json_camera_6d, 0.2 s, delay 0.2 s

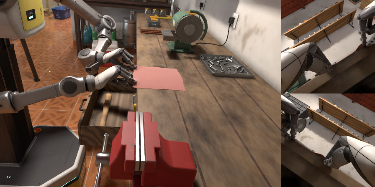R -35 -40 837, 81 38 45, 55 -78 -32, 0, tips 17 42 135, 17 59 137, 7 47 77, -11 43 69. L -36 -122 978, 81 57 13, -55 67 50, 0, tips 17 -42 136, 17 -59 136, 7 -47 77, -11 -43 68. Camera 613, 7 -86 -50
{"right": {"position": [-0.035, -0.040, 0.837], "rotation": [-0.229, -0.501, 0.834, 0.546, -0.776, -0.316], "gripper": 0.000, "thumb": [0.017, 0.042, 0.135], "index": [0.017, 0.059, 0.137], "middle": [0.007, 0.047, 0.077], "ring": [-0.011, 0.043, 0.069]}, "left": {"position": [-0.036, -0.122, 0.978], "rotation": [-0.190, 0.478, -0.858, -0.550, 0.672, 0.496], "gripper": 0.000, "thumb": [0.017, -0.042, 0.136], "index": [0.017, -0.059, 0.136], "middle": [0.007, -0.047, 0.077], "ring": [-0.011, -0.043, 0.068]}}

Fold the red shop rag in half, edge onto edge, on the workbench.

{"right": {"position": [-0.033, -0.041, 0.836], "rotation": [-0.229, -0.509, 0.830, 0.596, -0.747, -0.294], "gripper": 0.000, "thumb": [0.019, 0.063, 0.127], "index": [0.021, 0.037, 0.128], "middle": [0.007, 0.047, 0.072], "ring": [-0.011, 0.044, 0.064]}, "left": {"position": [-0.034, -0.123, 0.978], "rotation": [-0.189, 0.469, -0.863, -0.606, 0.635, 0.478], "gripper": 0.000, "thumb": [0.020, -0.064, 0.128], "index": [0.022, -0.036, 0.128], "middle": [0.007, -0.047, 0.072], "ring": [-0.011, -0.045, 0.063]}}
